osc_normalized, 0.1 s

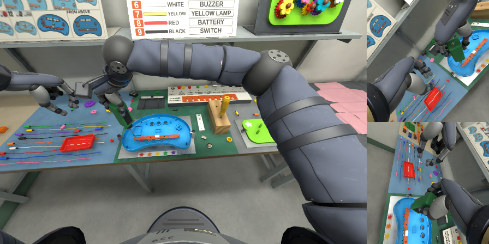R 450 230 230, 5 -1 -100, 40 91 1, 35, tips 21 22 124, 21 72 125, 4 71 125, -13 71 120, -28 67 109. L 420 361 267, 0 0 -100, -97 25 0, 19, tips 15 -30 124, 24 -64 126, 7 -63 126, -10 -40 66, -22 -39 60. Base. Head 0 49. Camera 129 0 534, 66 0 -75, 0 -100 0

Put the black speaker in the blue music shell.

[0.000, 0.000, 0.000, 0.000, 0.000, 0.000, 0.58, -0.006, -0.009, 0.011, -0.004, -0.003, -0.011, 0.000, 0.000, 0.000, -0.004, -0.006, 0.003, 0.000, 0.000, 0.000, 0.000, 0.000, 0.000, 0.000, 0.000, 0.000, 0.61, 0.000, 0.000, 0.000, 0.000, 0.000, 0.000, 0.000, 0.000, 0.000, 0.000, 0.000, 0.000, 0.000, 0.000, 0.000, 0.000, 0.000, 0.000, 0.000, 0.000]
